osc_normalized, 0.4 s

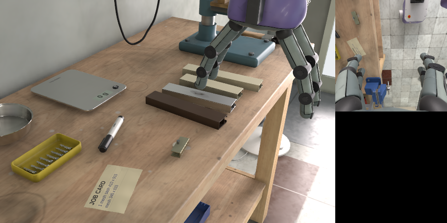R 350 -375 1151, 0 0 -100, 0 100 0, 126, tips 18 -74 147, 18 74 147, -18 74 147, -18 -74 147. Camera 814 -235 1390, -74 -44 -51, -52 85 1

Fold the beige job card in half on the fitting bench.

[0.028, -0.312, -0.110, 0.000, 0.000, -0.299, -0.90, 0.000, 0.051, 0.007, 0.000, -0.063, 0.010, 0.000, -0.063, 0.010, 0.000, 0.064, 0.011]
